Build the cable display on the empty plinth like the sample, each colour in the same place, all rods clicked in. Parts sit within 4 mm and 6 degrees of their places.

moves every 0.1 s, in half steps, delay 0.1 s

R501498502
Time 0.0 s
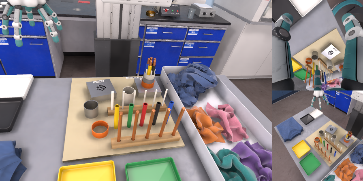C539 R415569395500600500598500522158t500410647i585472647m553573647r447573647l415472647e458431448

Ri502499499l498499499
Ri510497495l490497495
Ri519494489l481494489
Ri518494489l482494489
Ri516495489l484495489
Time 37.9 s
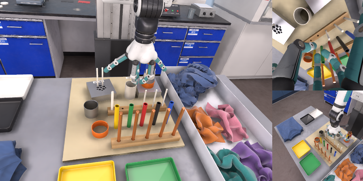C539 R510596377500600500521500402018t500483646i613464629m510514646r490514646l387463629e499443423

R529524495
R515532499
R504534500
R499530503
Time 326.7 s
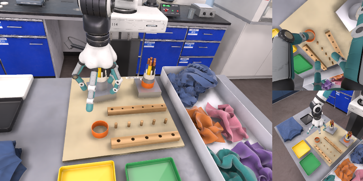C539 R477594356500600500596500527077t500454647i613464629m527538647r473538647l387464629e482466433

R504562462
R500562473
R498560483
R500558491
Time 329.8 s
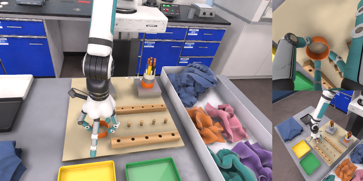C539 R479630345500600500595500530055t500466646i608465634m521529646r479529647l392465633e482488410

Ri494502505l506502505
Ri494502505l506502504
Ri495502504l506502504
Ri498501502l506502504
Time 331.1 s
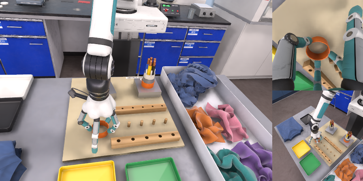C539 R479629345500600500595500530055t500466646i598468641m521530646r479530647l411471645e482488411

R497466504
R497456504
R498448505
R497440508
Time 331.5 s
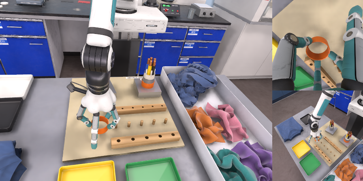C539 R478622345500600499595500530055t500466646i598468641m521530646r479530647l411471645e482483414

R497436512
R495434518
R494434523
R495434531502502499500
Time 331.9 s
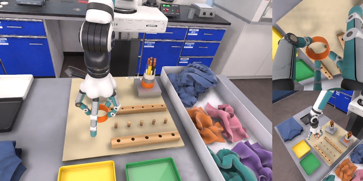C539 R478609348500600499595501530055t500466646i598468641m521530646r479530647l411471645e482475422

R497436539502506499500
R496440542500510500500
R495444545500514500500
R494448547502518499500
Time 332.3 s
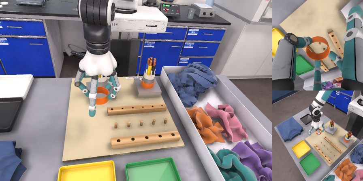C539 R477595355500600499597500526055t500466646i598468641m521530646r479530647l411471645e482466433

R493450550502522499500
R493458555502524499500
R491466560502524499500
R486476562502524499500
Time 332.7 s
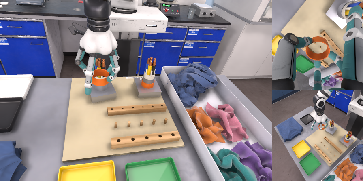C539 R476585366500600500599500510055t500466646i598468641m521529646r479530647l411471645e482459446

R484484563500524500500
R487492564500522500500
R491494563503518501500
R491496558503516501500
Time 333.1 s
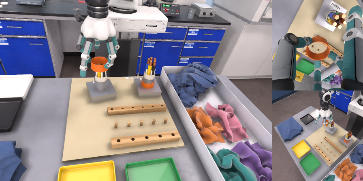C539 R473581380501600499600499492055t500466646i598468641m521529646r479530647l411471645e482454458

R491496554500514500500
R492498551500512500500
R492498544502508499500
R493500537502506499500
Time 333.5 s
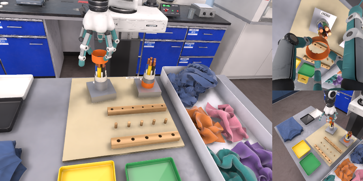C539 R471581392500600500598500481055t500466646i598468641m521529646r479530647l411471645e483452468

R495502531
R495506522
R496512515
R497512508
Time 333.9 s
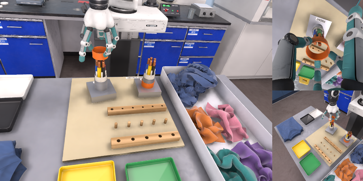C539 R470581398501600500598499479055t500466646i598468641m521529646r479530647l411471645e483451473

R500508504
hold
hold
hold
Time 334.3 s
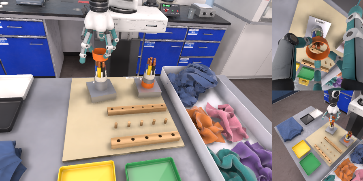C539 R471583399501600501598500479055t500466646i598468641m521529646r479530647l411471645e483451472

R499502498498500501500
R499508498
R497514499
R497518499
R498526501499502503500
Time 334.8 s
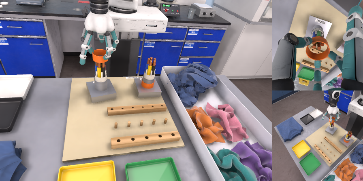C539 R470585399500600500598500479055t500466646i598468641m521529646r479530647l411471645e483452471

R499534503
R499538503500500500500
R498542501
R498544501
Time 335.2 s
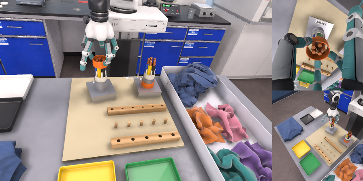C539 R470592399499600500598501478055t500466646i598468641m521529646r479530647l411471645e482453464

R498544501
R501538502
R501532502
R500524500
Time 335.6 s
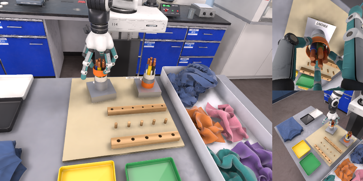C539 R470602399499600500598501478055t500466646i598468641m521529646r479530647l411471645e480455455

R500514500
R498508501
R498506501
R500504500
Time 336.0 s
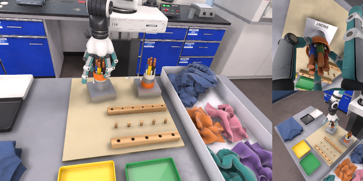C539 R470606399499600500598501478055t500466646i598468641m521529646r479530647l411471645e480457451

R500504500
hold
hold
hold
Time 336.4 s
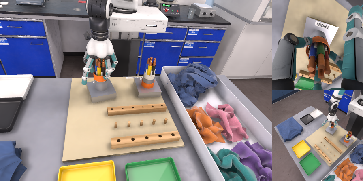C539 R471607398499600500598501478055t500466646i598468641m521529646r479530647l411471645e480457450

R499500503
hold
R497502504
R498502505
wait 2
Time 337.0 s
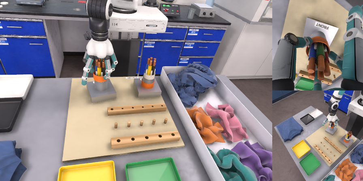C539 R470608399499600500598501478055t500466646i598468641m521529646r479530647l411471645e480457450

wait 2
R498500501
R498502501t500508497m494494497r505492497
R499504503
R499506503
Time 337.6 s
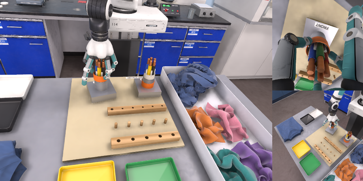C539 R470608399499600500598501478055t500466646i598468641m521529646r478529647l411471645e479457449

R499506503
R500506500
R501508502
R499508503
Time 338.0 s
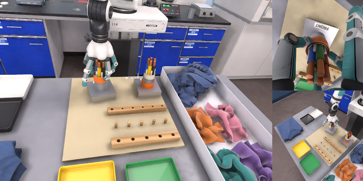C539 R471610399499600500598501478055t500466646i598468641m520529646r478529647l411471645e479458448

R499510503
R499510503
R499510503t500509497m496494498
R499508503
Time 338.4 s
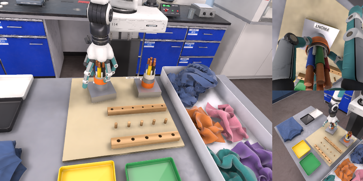C539 R471612399499600500598501478055t500466646i598468641m520529646r478529647l411471645e479459446

R499506503
hold
R498500501
hold
hold
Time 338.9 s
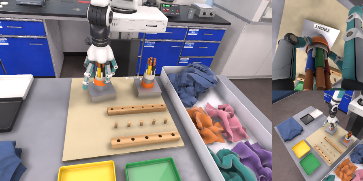C539 R470614399499600500598501478055t500466646i598468641m521529646r478529647l411471645e479460444

Rt500507498m497495499r504495498
Rt500502499i501500500m499498499r501498499
Rt500499500m500501500r499500500
hold
Rt500499500m500501500r500501500
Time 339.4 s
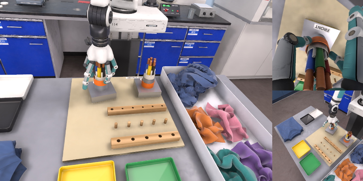C539 R470614399499600500598501478058t500464647i598469641m521530646r477530647l411471645e479460444

Ri499500501m501501500r500501500
Rt500497500i500500501m502502500r498503500l498499499
Rt500493500i505498496m504505500r496505500l491497496
Rt500490500i509497493m506508500r495508500l487496493
Rt500492500i508497494l487496492
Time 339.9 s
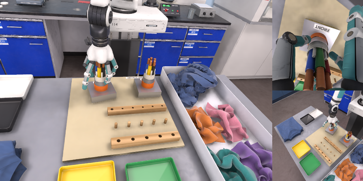C539 R470613399499600500598501478064t500460647i599468641m523533646r475533647l408470644e479460444

Rl488496491
Ri509497492m501501500l489496491
Rl492497493
R498496501i506498494l495498496
